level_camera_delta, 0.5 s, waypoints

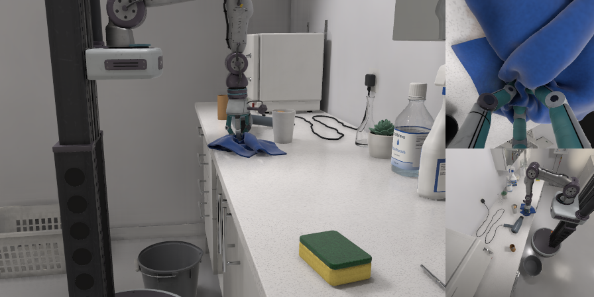R 49 297 1294, 4 100 0, -91 4 -40, 2, tips 0 -6 126, 8 4 125, -7 4 117. Camera 1178, 0 24 97, 100 1 0

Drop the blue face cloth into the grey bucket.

R525502452500516501534t500536471i462478458m517490486
